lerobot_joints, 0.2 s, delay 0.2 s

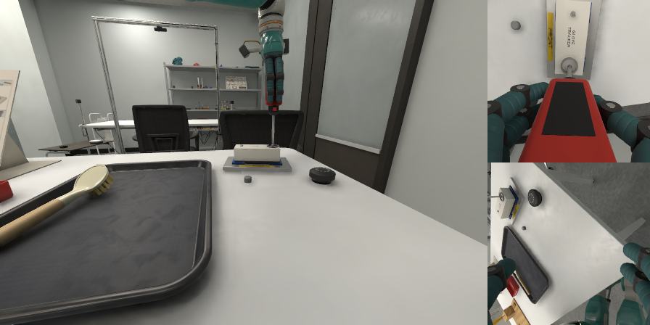R joints 135 116 -98 124 -50 58 -41, 436 -258 963, 23 60 -77, -27 -72 -64, 109, tips 0 -64 145, 12 63 146, -12 62 147. L joints 126 42 -75 40 -81 98 47, 683 155 947, 1 -8 -100, 95 33 -2, 35, tips 0 27 144, 12 -26 146, -12 -26 146. Torso joints 354. Base. Head 22 17. Camera 177 35 920, 88 36 -30, 38 -93 0
{"right_j1.pos": 135.0, "right_j2.pos": 115.6, "right_j3.pos": -98.0, "right_j4.pos": 124.0, "right_j5.pos": -49.7, "right_j6.pos": 57.9, "right_j7.pos": -41.5, "right_grip.pos": 87, "right_thumb_x.pos": 0.0, "right_thumb_y.pos": -64.1, "right_thumb_z.pos": 145.5, "right_index_x.pos": 11.5, "right_index_y.pos": 62.7, "right_index_z.pos": 146.4, "right_middle_x.pos": -11.5, "right_middle_y.pos": 62.3, "right_middle_z.pos": 146.9, "left_j1.pos": 126.0, "left_j2.pos": 41.6, "left_j3.pos": -74.8, "left_j4.pos": 40.2, "left_j5.pos": -81.5, "left_j6.pos": 98.1, "left_j7.pos": 46.8, "left_grip.pos": 28, "left_thumb_x.pos": 0.0, "left_thumb_y.pos": 26.5, "left_thumb_z.pos": 144.1, "left_index_x.pos": 11.5, "left_index_y.pos": -26.2, "left_index_z.pos": 145.9, "left_middle_x.pos": -11.5, "left_middle_y.pos": -25.7, "left_middle_z.pos": 146.4, "t1.pos": 353.6, "forward.pos": 0.0, "left.pos": 0.0, "turn_left.pos": 0.0, "pan.pos": 22.3, "tilt.pos": 17.2}

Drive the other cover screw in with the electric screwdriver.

{"right_j1.pos": 135.0, "right_j2.pos": 115.6, "right_j3.pos": -98.0, "right_j4.pos": 123.9, "right_j5.pos": -49.6, "right_j6.pos": 57.9, "right_j7.pos": -41.5, "right_grip.pos": 87, "right_thumb_x.pos": 0.0, "right_thumb_y.pos": -63.8, "right_thumb_z.pos": 145.5, "right_index_x.pos": 11.5, "right_index_y.pos": 62.6, "right_index_z.pos": 146.8, "right_middle_x.pos": -11.5, "right_middle_y.pos": 61.7, "right_middle_z.pos": 146.8, "left_j1.pos": 126.1, "left_j2.pos": 41.3, "left_j3.pos": -74.9, "left_j4.pos": 39.5, "left_j5.pos": -81.5, "left_j6.pos": 98.3, "left_j7.pos": 46.4, "left_grip.pos": 16, "left_thumb_x.pos": 0.0, "left_thumb_y.pos": -2.3, "left_thumb_z.pos": 131.9, "left_index_x.pos": 11.5, "left_index_y.pos": -2.6, "left_index_z.pos": 138.2, "left_middle_x.pos": -11.5, "left_middle_y.pos": -2.7, "left_middle_z.pos": 138.2, "t1.pos": 353.5, "forward.pos": 0.0, "left.pos": 0.1, "turn_left.pos": 0.0, "pan.pos": 22.3, "tilt.pos": 17.2}
